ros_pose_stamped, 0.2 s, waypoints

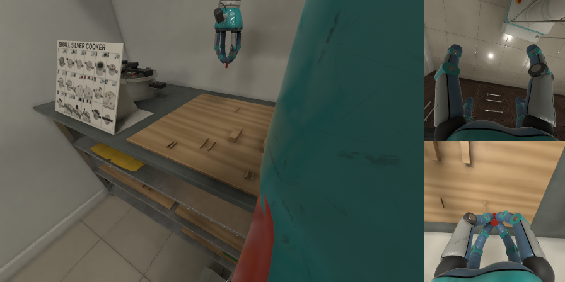R 351 -578 222, 0 -1 -100, 79 -62 1, 10, tips 0 -12 123, 12 0 123, 0 12 123, -12 0 123. L 302 298 146, 0 0 -100, -50 -87 0, 126, tips 0 73 123, 73 0 123, 0 -73 123, -73 0 123. Base. Head -60 38. Camera 120 -75 297, 39 -68 -62, -87 -50 0
right_pose: {position: {x: 0.3515, y: -0.5777, z: 0.2218}, orientation: {x: 0.899, y: 0.437, z: 0.000, w: 0.003}}
right_gripper: {position: 0.0101}
right_thumb: {thumb_x: 0.0000, thumb_y: -0.0118, thumb_z: 0.1226}
right_index: {index_x: 0.0117, index_y: 0.0000, index_z: 0.1231}
right_middle: {middle_x: 0.0000, middle_y: 0.0117, middle_z: 0.1231}
right_ring: {ring_x: -0.0116, ring_y: 0.0000, ring_z: 0.1232}
left_pose: {position: {x: 0.3022, y: 0.2979, z: 0.1458}, orientation: {x: -0.966, y: 0.258, z: 0.001, w: 0.001}}
left_gripper: {position: 0.1261}
left_thumb: {thumb_x: 0.0000, thumb_y: 0.0727, thumb_z: 0.1231}
left_index: {index_x: 0.0728, index_y: 0.0000, index_z: 0.1231}
left_middle: {middle_x: 0.0000, middle_y: -0.0728, middle_z: 0.1231}
left_ring: {ring_x: -0.0728, ring_y: 0.0000, ring_z: 0.1231}
base: {forward: 0.0000, left: 0.0000, turn_left: 0.000}
head: {pan: -1.046, tilt: 0.662}

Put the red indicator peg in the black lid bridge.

right_pose: {position: {x: 0.3513, y: -0.5777, z: 0.2213}, orientation: {x: 0.899, y: 0.437, z: 0.000, w: 0.004}}
right_gripper: {position: 0.0000}
right_thumb: {thumb_x: 0.0000, thumb_y: -0.0055, thumb_z: 0.1196}
right_index: {index_x: 0.0017, index_y: -0.0010, index_z: 0.1180}
right_middle: {middle_x: 0.0010, middle_y: 0.0017, middle_z: 0.1181}
right_ring: {ring_x: -0.0016, ring_y: -0.0010, ring_z: 0.1182}
left_pose: {position: {x: 0.3021, y: 0.2979, z: 0.1454}, orientation: {x: -0.966, y: 0.258, z: 0.000, w: 0.001}}
base: {forward: 0.0159, left: 0.0001, turn_left: -0.003}
head: {pan: -1.044, tilt: 0.663}
